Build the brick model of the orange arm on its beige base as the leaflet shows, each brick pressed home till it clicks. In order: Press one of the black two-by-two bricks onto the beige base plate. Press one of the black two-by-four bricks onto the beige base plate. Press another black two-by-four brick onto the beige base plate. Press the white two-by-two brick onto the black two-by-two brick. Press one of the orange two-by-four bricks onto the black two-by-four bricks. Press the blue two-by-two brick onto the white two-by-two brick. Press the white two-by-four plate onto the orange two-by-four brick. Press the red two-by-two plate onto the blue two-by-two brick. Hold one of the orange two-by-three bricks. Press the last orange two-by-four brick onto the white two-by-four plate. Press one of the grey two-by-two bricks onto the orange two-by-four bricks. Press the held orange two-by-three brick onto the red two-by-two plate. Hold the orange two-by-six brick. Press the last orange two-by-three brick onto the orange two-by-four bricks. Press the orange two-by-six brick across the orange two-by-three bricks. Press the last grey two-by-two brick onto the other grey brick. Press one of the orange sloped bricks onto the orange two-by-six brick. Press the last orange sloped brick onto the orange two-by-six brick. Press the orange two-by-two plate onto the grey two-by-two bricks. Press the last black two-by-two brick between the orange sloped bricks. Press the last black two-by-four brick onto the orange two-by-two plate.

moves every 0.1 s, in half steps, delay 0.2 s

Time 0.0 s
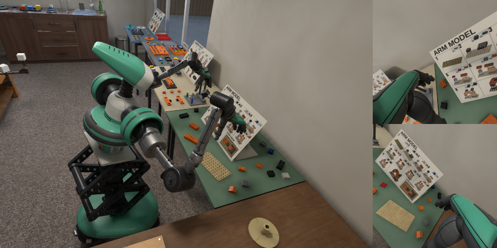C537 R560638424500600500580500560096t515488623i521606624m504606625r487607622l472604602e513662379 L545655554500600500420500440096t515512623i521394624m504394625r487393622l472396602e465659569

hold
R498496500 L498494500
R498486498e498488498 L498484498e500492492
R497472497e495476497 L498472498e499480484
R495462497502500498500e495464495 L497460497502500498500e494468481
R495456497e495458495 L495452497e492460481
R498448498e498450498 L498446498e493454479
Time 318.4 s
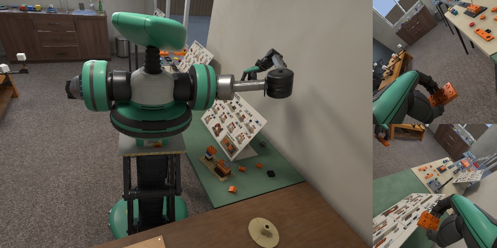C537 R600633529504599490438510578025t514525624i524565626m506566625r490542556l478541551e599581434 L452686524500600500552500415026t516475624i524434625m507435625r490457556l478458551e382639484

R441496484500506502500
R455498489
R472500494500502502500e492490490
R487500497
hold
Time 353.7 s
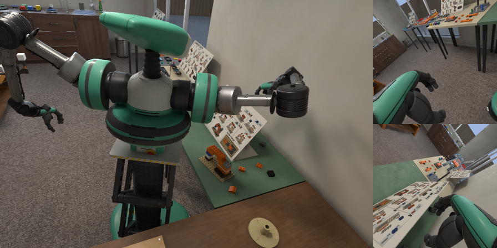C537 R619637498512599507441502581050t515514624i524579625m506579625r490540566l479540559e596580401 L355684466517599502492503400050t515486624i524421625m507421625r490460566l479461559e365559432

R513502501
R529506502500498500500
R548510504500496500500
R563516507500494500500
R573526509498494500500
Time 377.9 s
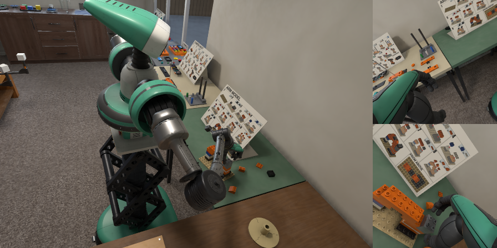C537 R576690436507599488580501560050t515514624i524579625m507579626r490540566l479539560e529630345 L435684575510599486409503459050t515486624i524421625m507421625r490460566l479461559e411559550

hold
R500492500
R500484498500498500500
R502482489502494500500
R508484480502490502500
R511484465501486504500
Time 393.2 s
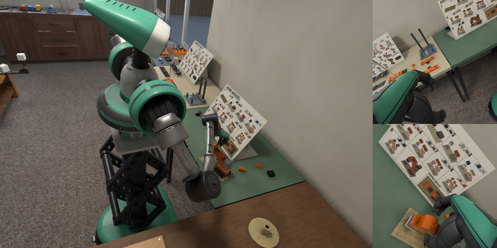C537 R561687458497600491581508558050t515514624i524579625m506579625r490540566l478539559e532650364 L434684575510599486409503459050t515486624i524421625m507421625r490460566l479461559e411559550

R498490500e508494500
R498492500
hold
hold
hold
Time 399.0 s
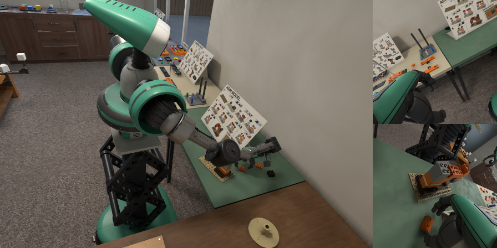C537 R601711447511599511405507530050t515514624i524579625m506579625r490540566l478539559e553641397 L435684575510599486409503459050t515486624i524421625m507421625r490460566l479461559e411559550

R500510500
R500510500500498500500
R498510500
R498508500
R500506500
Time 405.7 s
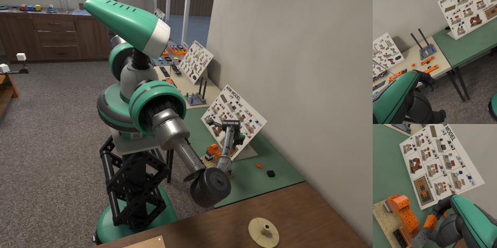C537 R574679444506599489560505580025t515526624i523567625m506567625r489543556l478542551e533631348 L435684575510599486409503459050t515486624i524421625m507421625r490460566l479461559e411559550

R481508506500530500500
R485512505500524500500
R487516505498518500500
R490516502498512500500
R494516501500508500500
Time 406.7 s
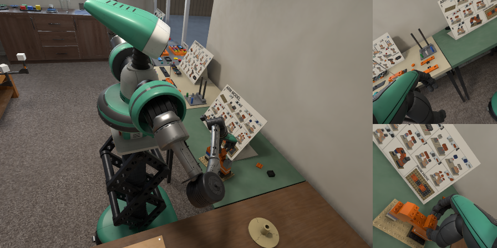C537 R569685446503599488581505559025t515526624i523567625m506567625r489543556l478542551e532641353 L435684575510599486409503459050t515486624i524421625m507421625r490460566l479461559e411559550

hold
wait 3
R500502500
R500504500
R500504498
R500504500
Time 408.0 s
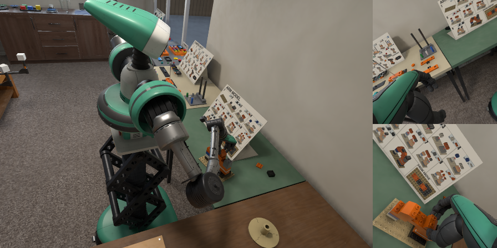C537 R569686446503599488581505559025t515526624i523567625m506567625r489543556l478542551e531641353 L435684575510599486409503459050t515486624i524421625m507421625r490460566l479461559e411559550

hold
R500502500
R500504498
R498506498
R498508498
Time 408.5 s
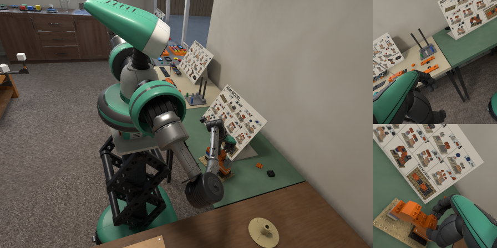C537 R568687446503599488581505559025t515526624i523567625m506567625r489543556l478542551e531642353 L434684575510599486409503459050t515486624i524421625m507421625r490460566l479461559e411559550

R500510500
R500510500
R500510500
R500512500
hold
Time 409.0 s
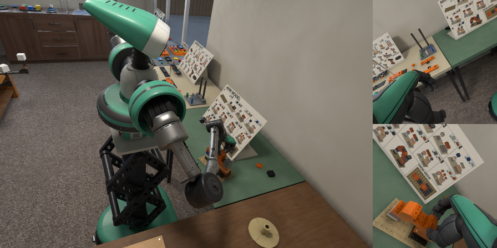C537 R568688447503599488581504559025t515526624i523566625m506566624r489543556l478542551e531642354 L434684575510599486409503459050t515486624i524421625m507421625r490460566l479461559e411559550

R500510500
R500512498
R500514498
hold
R498516498
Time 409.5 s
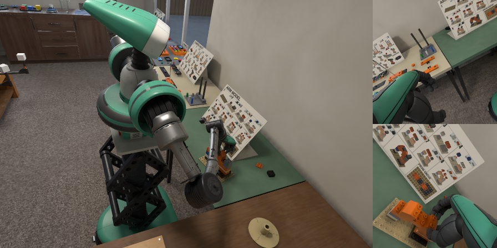C537 R569688446504599488581504559025t515526624i523566625m506566624r489543556l478542551e531642353 L434684575510599486409503459050t515486624i524421625m507421625r490460566l479461559e411559550

hold
R500518500
R500520500
R498522498
hold
R498524498
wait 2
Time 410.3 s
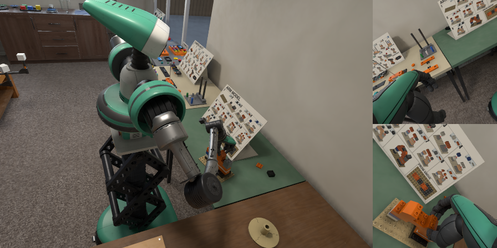C537 R569688447504599488581503559025t514525624i523566625m506566624r489543556l478542551e531642354 L434684575510599486409503459050t515486624i524421625m507421625r490460566l479461559e411559550

R497518497
R497510497
R498504498
R498500498
hold
hold
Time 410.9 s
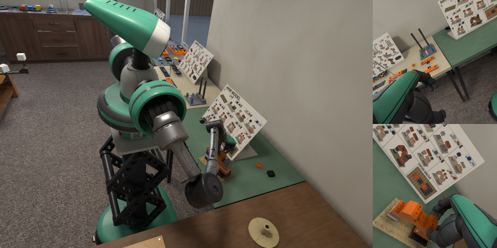C537 R568688446503599488581504559025t515526624i523566625m506566624r489543556l478542551e531642353 L435684575510599486409503459050t515486624i524421625m507421625r490460566l479461559e411559550

hold
R500500500
Rt502524493i499488497m500491497e504494499
Rt501508498i500496499m500497499
Rt500499500i500501500m500501500
Rt500499500i500501500m500501500
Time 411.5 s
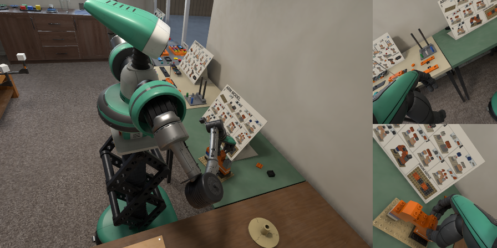C537 R568688446503599488581505559026t515525624i523566625m506567624r489543556l478542551e531641353 L435684575510599486409503459050t515486624i524421625m507421625r490460566l479461559e411559550

Rt500499500i500502500m500502500
Rt500498500i500502500m500502500
Rt500494500i500506500m500506500r500499501l500499501
Rt500490500i500510500m500511501r500499502
Rt500493500m500508501r500498506l500499504
Ri500505500r500499504l501497505
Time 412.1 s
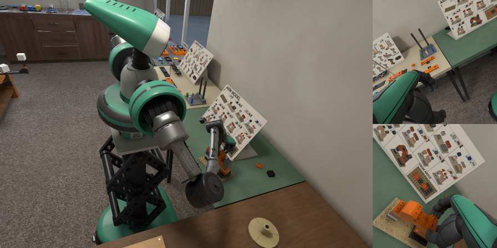C537 R568688446503599488581505559038t515519624i523572625m506572624r490543556l478541551e531641353 L435684575510599486409503459050t515486624i524421625m507421625r490460566l479461559e411559550

R500500500m500501500r500499507l501499506
hold
Rr500499503l500501503
Rr500500502l500500502
R500498500
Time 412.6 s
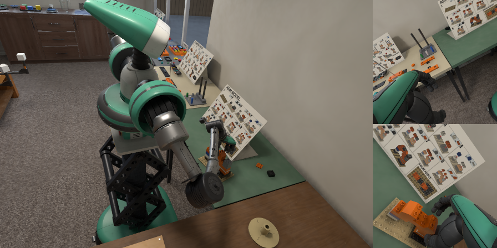C537 R568688446503599488581505559050t515514624i523579625m506579625r490540565l478540559e531641353 L435684575510599486409503459050t515486624i524421625m507421625r490460566l479461559e411559550

R500494500
R500492500
R500492500
R500490500
R500490498
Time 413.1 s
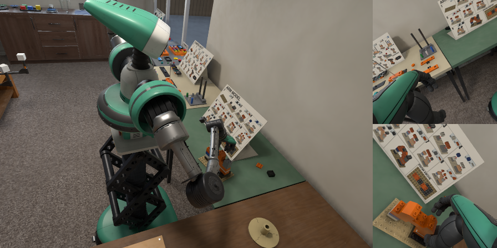C537 R568687446503599488581505559050t515514624i523579625m506579625r490541566l478539560e532641353 L435684575510599486409503459050t515486624i524421625m507421625r490460566l479461559e411559550

R500490498
hold
hold
hold
R500488500
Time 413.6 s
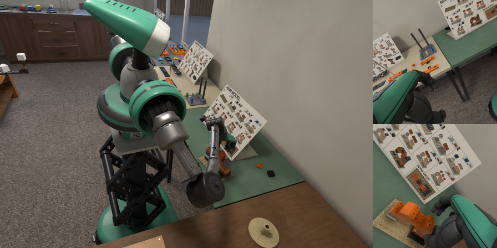C537 R568685446503599488581505559050t515514624i523579625m506579625r490541566l478539560e532640353 L434684575510599486409503459050t515486624i524421625m507421625r490460566l479461559e411559550

R502474500
R515466495502498500500
R532468489504496499500
R555476478504494501500
R567486471506492501500
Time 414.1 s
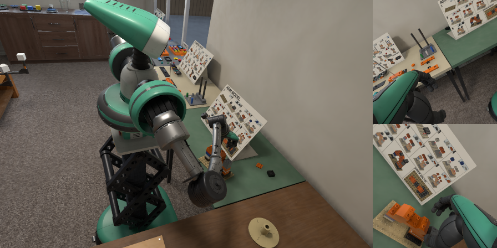C537 R573678445504599490580503561050t515514624i523579625m506579625r490541566l478539560e533637352 L434684575510599486409503459050t515486624i524421625m507421625r490460566l479461559e411559550

R562490474506492501500
R547492482504494501500
R527494492
hold
hold
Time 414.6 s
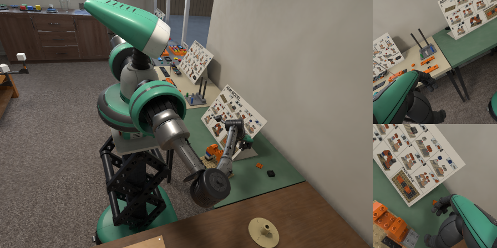C537 R585676440503600493576502565050t515514624i523579625m506579625r490541566l478539560e533630348 L435684575510599486409503459050t515486624i524421625m507421625r490460566l479461559e411559550

hold
Ri500502500
Rt500494501i498508501m500491497
Rt500485501i495515501m499474480
Rt501479500i494521499m500468461
Rt500481497i494518497m501478457
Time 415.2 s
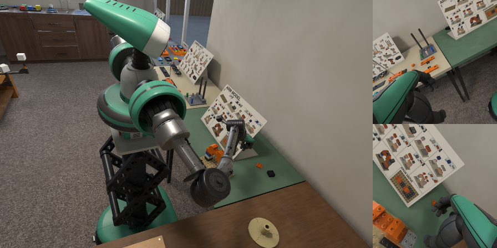C537 R585676440503600493576502565055t515507625i521588627m505566619r490541566l478539560e533630348 L435684575510599486409503459050t515486624i524421625m507421625r490460566l479461559e411559550

Rm501491472
Rt500495499
Rt500498500m500499496
hold
hold
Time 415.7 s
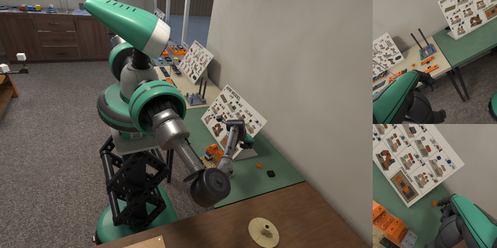C537 R585676440503600493576502565071t515488623i515606624m506543575r490541566l478539560e533630348 L435684575510599486409503459050t515486624i524421625m507421625r490460566l479461559e411559550

hold
R513504503500498500500t500504501i500490502
R526510509502496502500t500510501i500484501
R539516512502494502500t500511501i500484496
R552522515502492502500t500511500i500488490
R567526516502490502500t500510495i500489484
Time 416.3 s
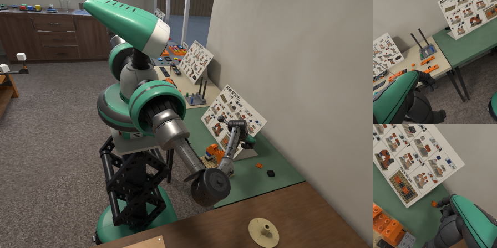C537 R590678442502600494575502567054t515497624i515589624m506543574r490541566l478539560e535633351 L434684575510599486409503459050t515486624i524421625m507421625r490460566l479461559e411559550

R577530516504490501500t500512488i501491488
R581532517504490501500t501512484i501497493
R581534517504490501500t501509487i501498498
R578538518504490499500t500504499i501494498m500500499r500500499l501500499
R574542519504490499500t500499499i500499500m500501500r500499500l501500500
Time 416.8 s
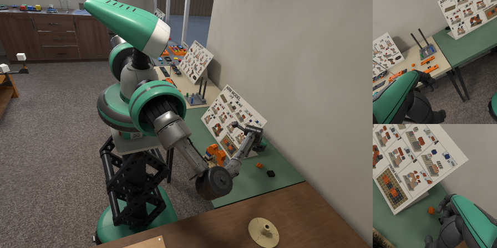C537 R610687446500600498568502573029t516516609i516577608m506543574r490541566l478539560e541641364 L435684575510599486409503459050t515486624i524421625m507421625r490460566l479461559e411559550

R565546519504490499500t500501499i500499500
R554552521502492500500t500506496i500496499m500500498r500500498l500500499
R540558522502494500500t500502498i499501500m500500501r501500500l500499500
R529560522502496498500t500502499i500499500m500499500l500499500
R521556520500496498500t500498500i499504501m500500501r500500501l500500501
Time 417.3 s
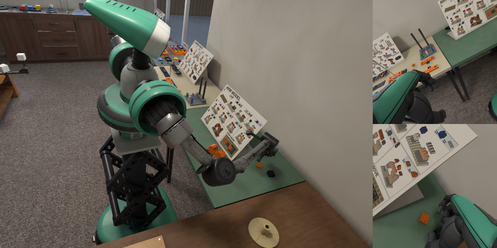C537 R625698452499600500562501579023t516519607i517572607m506544573r490540565l479539559e547646381 L435684575510599486409503459050t515486624i524421625m507421625r490460566l479461559e411559550

R514548516
R509534512
R506524509
R503512503
hold
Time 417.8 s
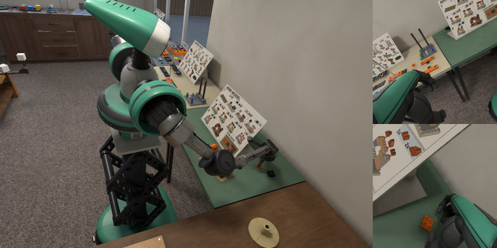C537 R630711456499600500560501580027t516518607i516576608m506543574r490540566l479539560e548648391 L435684575510599486409503459050t515486624i524421625m507421625r490460566l479461559e411559550

hold
hold
R500500500
R500500500500498500500
hold
hold
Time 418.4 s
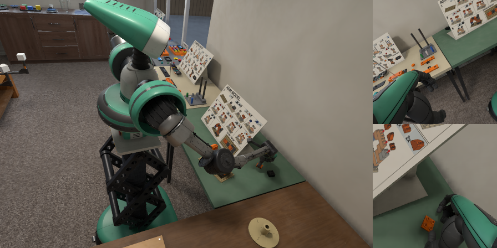C537 R630712456500600500559500580027t516518607i516576608m506544574r490540566l479539560e548648391 L435684575510599486409503459050t515486624i524421625m507421625r490460566l479461559e411559550

hold
R500502500
R500506500
R500508500
R500510500
R500510500
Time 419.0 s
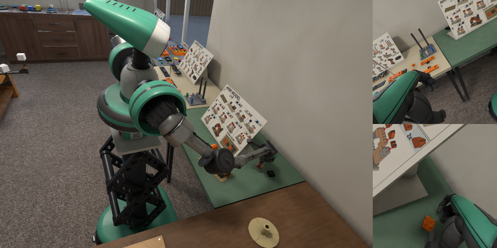C537 R630713456500600500559500581027t516518607i516576608m506544574r490540566l479539560e548648392 L435684575510599486409503459050t515486624i524421625m507421625r490460566l479461559e411559550

R500508502
R500508502
R502508500
R502508500
R500508500
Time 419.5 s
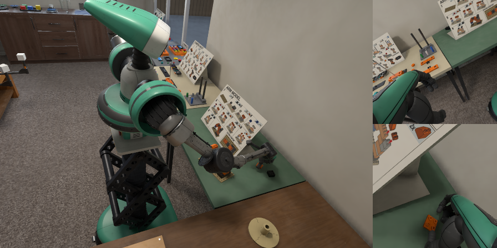C537 R630716457500600500559500581027t516518607i516576608m506544574r490540566l479539560e548648393 L435684575510599486409503459050t515486624i524421625m507421625r490460566l479461559e411559550

R500510498
R500512498502500498500
R500508500
R498506502
R500504502
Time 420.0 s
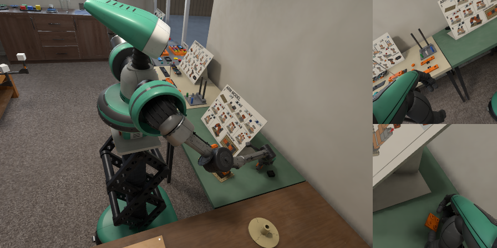C537 R630718456501600501559499581027t516518607i516576608m506544574r490540566l479539560e548649394 L435684575510599486409503459050t515486624i524421625m507421625r490460566l479461559e411559550

R500504500
R502504500
R500506500
R498504500
R498506500
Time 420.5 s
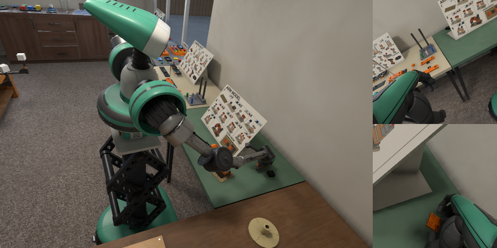C537 R631720457501600501559499581027t516518607i516576608m506544574r490540566l479539560e548649395 L435684575510599486409503459050t515486624i524421625m507421625r490460566l479461559e411559550

R500506498
R500504498
R500506498
R500508498
R500500500
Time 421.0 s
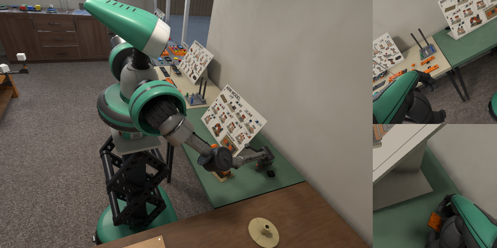C537 R630721457501600501559499581027t516518606i516576607m506544574r490540566l479539560e548649396 L434684575510599486409503459050t515486624i524421625m507421625r490460566l479461559e411559550

R500500498
Ri500499500
hold
R500500500
hold
R500500500t500503500i500497500
Rt501505500i501495500
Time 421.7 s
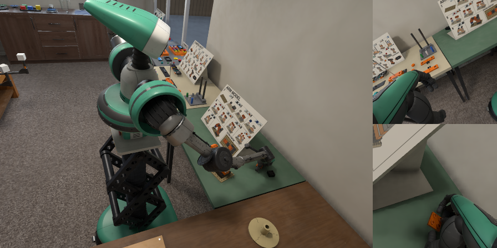C537 R630721457501600501559499581026t516518607i516576607m506544574r490540566l479539560e548649396 L434684575510599486409503459050t515486624i524421625m507421625r490460566l479461559e411559550

R500502498
Ri500495500
R500502500i500495500
Rt500501500i501495500
Rt500503500i500495500
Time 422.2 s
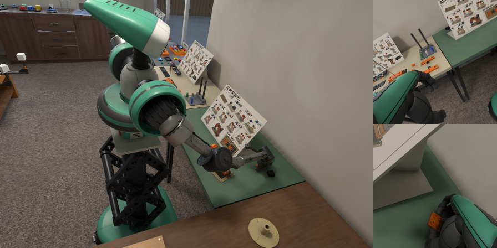C537 R630721456501600501559499581018t517523606i517569607m506543574r490540566l479539560e547650395 L434684575510599486409503459050t515486624i524421625m507421625r490460566l479461559e411559550

Rt499500500i500499500
Rt500502499i500498499m500500499r500500499l500500499
Rt500503499m500500497r500500497l501500497
Rt501504499i501496499
R500498500m500500497r500500497l501500497
R500492500t500503499m500500497r500500497l500500497
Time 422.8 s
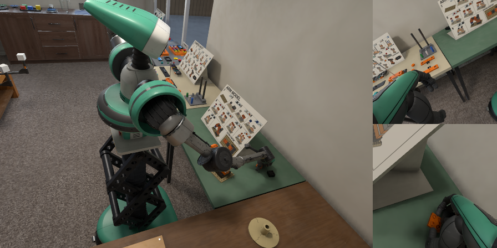C537 R630721456501600501559499581016t517524606i517567607m506544572r490540564l479539557e547650396 L434684575510599486409503459050t515486624i524421625m507421625r490460566l479461559e411559550

R498486498m500500497r500500497
R500482500
R500480500m500500497r500501498l500501498
R500480502
R500482502
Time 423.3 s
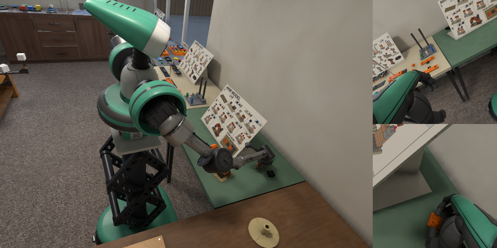C537 R630717456501600501559499581015t517525607i518567608m506544567r490540560l479540554e548649393 L435684575510599486409503459050t515486624i524421625m507421625r490460566l479461559e411559550

R502480502m500501498r500501498l500501499
R502480500
R500480500
R500482500
R500488498
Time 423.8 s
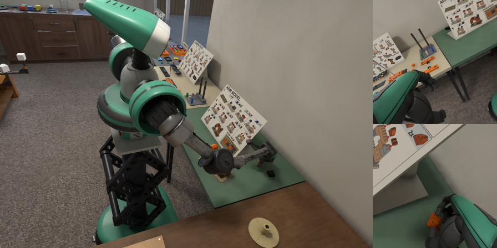C537 R630712457501600501559499581016t517525607i518567608m506545564r490541558l478541552e548648391 L435684575510599486409503459050t515486624i524421625m507421625r490460566l479461559e411559550

hold
hold
R500498500
R495492497500502502500
R491482494500504502500
R483472489500506500500
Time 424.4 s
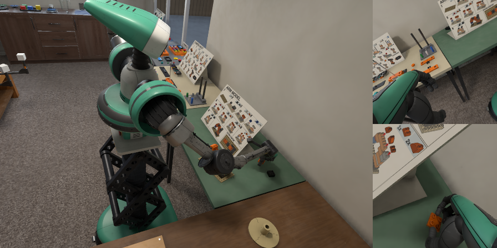C537 R630711457500600501559499581016t517525607i518567608m506545564r490541558l478541552e548648390 L435684575510599486409503459050t515486624i524421625m507421625r490460566l479461559e411559550

R478462484502506500500
R471454478502508502500
R466448475505510503500
R457448472505510503500
R451452474505510503500
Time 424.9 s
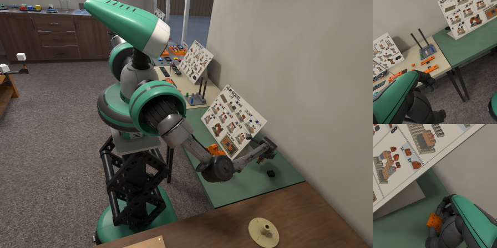C537 R623700452500600503565498576016t517525607i518567608m506545564r490541558l478541552e544647377 L435684575510599486409503459050t515486624i524421625m507421625r490460566l479461559e411559550

R445460473503510503500
R441466474503508503500
R438474477505508503500
R436478477505510503500
R435482475505510503500e471464441
